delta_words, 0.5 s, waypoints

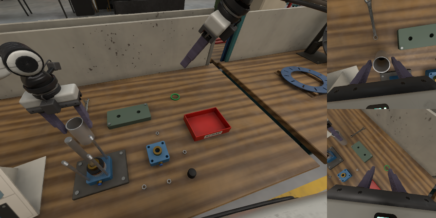R 89 234 446, -42 87 27, 55 0 84, 50. L -313 406 281, 0 100 0, 96 0 29, 74. Base. Camera 495, 0 74 67, 100 0 0

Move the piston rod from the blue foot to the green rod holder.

R right 0 tipaway 0 L right 1 up 46 near 1 tipaway 0 B499500500
